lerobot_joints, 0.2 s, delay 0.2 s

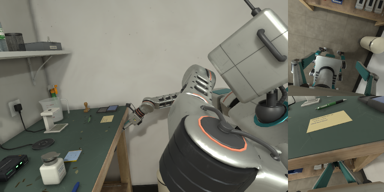R joints 118 78 -82 95 -125 46 15, 815 -568 765, 77 0 -63, 0 -100 -1, 0. L joints 154 5 -78 108 -98 115 -110, 421 -39 898, -5 0 -100, 0 -100 0, 144. Torso joints 60. Camera 562 499 1266, 6 -97 -25, -99 -4 -10
{"right_j1.pos": 118.4, "right_j2.pos": 78.0, "right_j3.pos": -82.3, "right_j4.pos": 95.3, "right_j5.pos": -125.2, "right_j6.pos": 46.3, "right_j7.pos": 15.3, "right_grip.pos": 0, "left_j1.pos": 153.6, "left_j2.pos": 4.6, "left_j3.pos": -78.2, "left_j4.pos": 108.5, "left_j5.pos": -97.9, "left_j6.pos": 114.7, "left_j7.pos": -110.3, "left_grip.pos": 100, "t1.pos": 60.2}

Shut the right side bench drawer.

{"right_j1.pos": 117.1, "right_j2.pos": 85.7, "right_j3.pos": -81.3, "right_j4.pos": 105.1, "right_j5.pos": -126.9, "right_j6.pos": 47.4, "right_j7.pos": 18.2, "right_grip.pos": 28, "left_j1.pos": 153.5, "left_j2.pos": 4.6, "left_j3.pos": -78.2, "left_j4.pos": 108.5, "left_j5.pos": -97.9, "left_j6.pos": 114.7, "left_j7.pos": -110.2, "left_grip.pos": 100, "t1.pos": 60.2}
